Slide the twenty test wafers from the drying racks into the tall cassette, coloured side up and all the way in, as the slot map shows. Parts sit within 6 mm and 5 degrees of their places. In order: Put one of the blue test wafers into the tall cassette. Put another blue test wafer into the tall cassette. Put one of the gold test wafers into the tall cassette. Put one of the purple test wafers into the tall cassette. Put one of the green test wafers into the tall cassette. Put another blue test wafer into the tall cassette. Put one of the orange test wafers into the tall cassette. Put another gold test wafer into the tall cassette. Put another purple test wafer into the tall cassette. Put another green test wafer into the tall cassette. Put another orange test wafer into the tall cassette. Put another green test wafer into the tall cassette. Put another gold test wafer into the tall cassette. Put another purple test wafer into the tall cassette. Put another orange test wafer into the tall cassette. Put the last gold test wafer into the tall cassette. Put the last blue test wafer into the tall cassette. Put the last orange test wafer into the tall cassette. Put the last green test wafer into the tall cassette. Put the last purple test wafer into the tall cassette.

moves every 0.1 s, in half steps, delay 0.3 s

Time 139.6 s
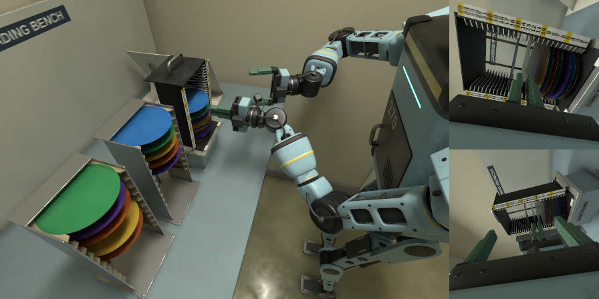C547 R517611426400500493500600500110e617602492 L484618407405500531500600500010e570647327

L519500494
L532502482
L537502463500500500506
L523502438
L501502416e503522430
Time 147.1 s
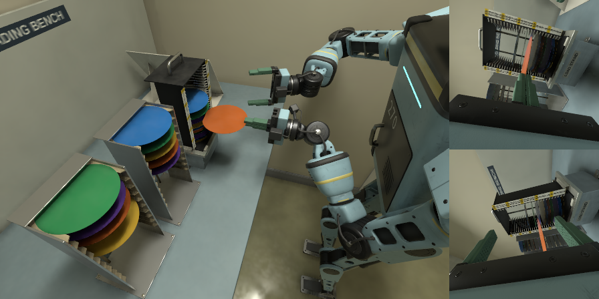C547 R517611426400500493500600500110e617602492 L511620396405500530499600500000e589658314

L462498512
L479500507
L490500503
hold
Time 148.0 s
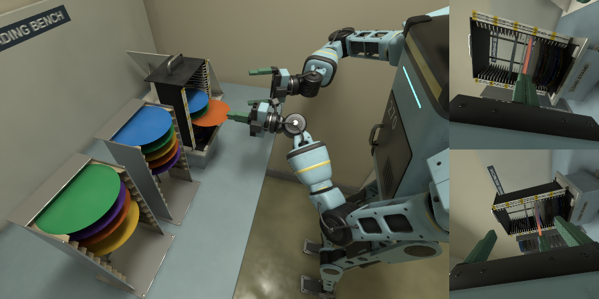C547 R517611426400500493500600500110e617602492 L498620403405500531500600500000e577653321

L475500506
L469498508
L466498511
L466500511
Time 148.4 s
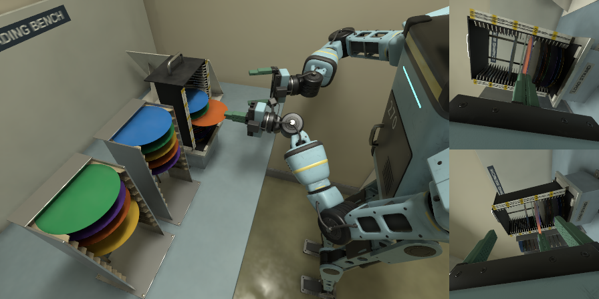C547 R517611426400500493500600500110e617602492 L495620403405500531500600500000e576652321

L468502510
L469502510
L473504508
L481502506
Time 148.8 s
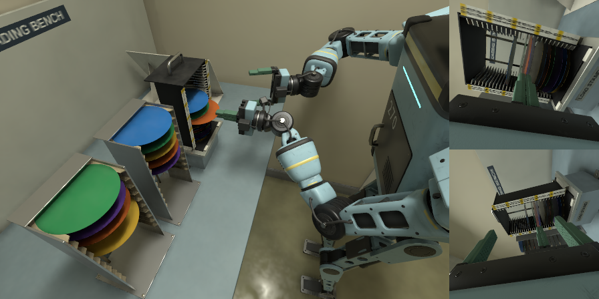C547 R517611426400500493500600500110e617602492 L488620405405500531500600500000e572649324

L489500506
hold
L500498500
hold
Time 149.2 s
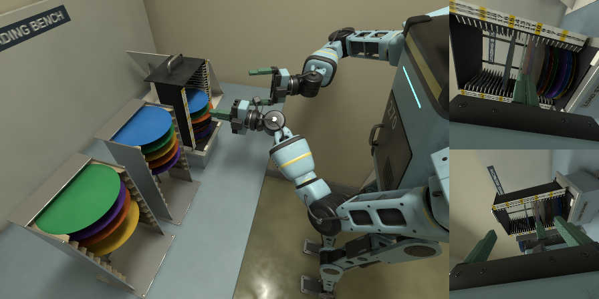C547 R517611426400500493500600500110e617602492 L483621407405500531500600500000e568647326

hold
L500500500500500500514
L500500500500500500510
hold
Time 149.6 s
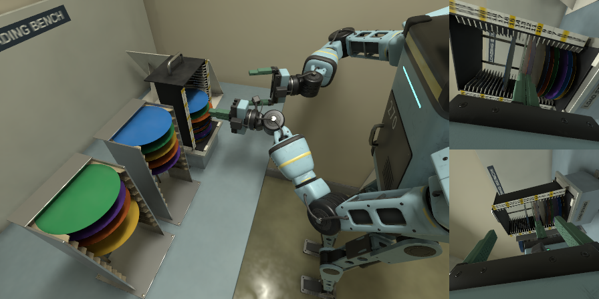C547 R517611426400500493500600500110e617602492 L482620407405500531500600500000e568647326

hold
hold
hold
L504500499
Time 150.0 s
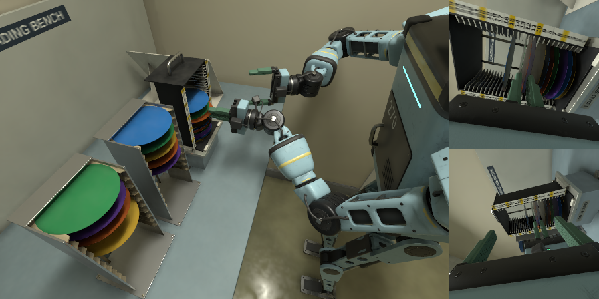C547 R517611426400500493500600500110e617602492 L482620407405500531500600500010e568647326

L509500495
L513500494
L515500493
L513500496
L510502497500500500496
L504506499
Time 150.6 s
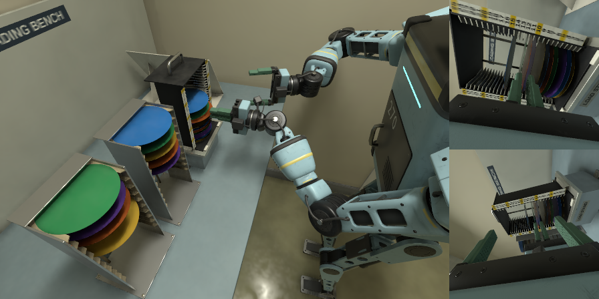C547 R517611426400500493500600500110e617602492 L485620406405500531500600500010e570648325

L500510500
hold
hold
hold
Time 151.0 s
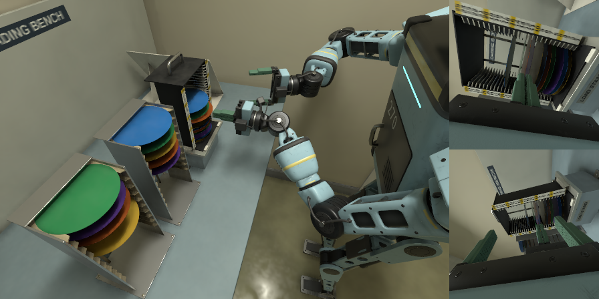C547 R517611426400500493500600500110e617602492 L486621406405500531500600500002e570649324

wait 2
L498500501
L494500502
L491500505
L485502507
L483500505
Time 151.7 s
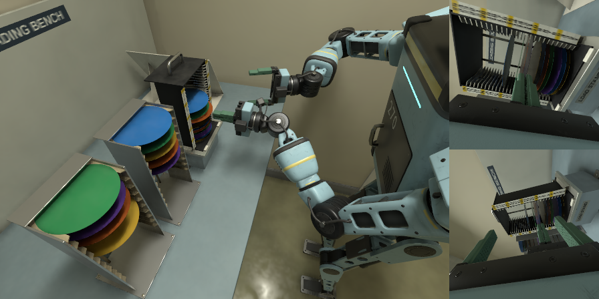C547 R517611426400500493500600500110e617602492 L486622406405500531500600500002e571649324

L484500503
L489500504
L492500502
L496500501
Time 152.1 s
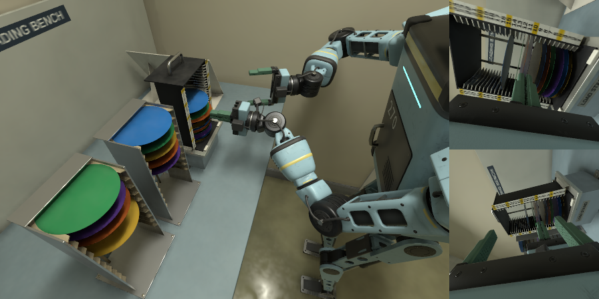C547 R517611426400500493500600500110e617602492 L483622407405500531500600500002e569647325

hold
hold
L508500498
L519500494
